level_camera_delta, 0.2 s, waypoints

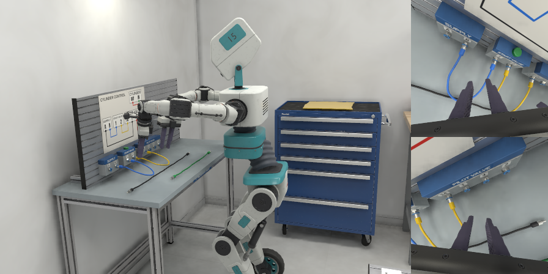R -247 535 2149, -24 97 4, 78 17 60, 31. L -345 504 1902, -23 93 28, -16 -32 93, 31. Base. Camera 621, -1 22 97, 100 4 0

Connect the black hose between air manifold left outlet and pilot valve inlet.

R516503513502515497500 L501506470495483498500 B500500500
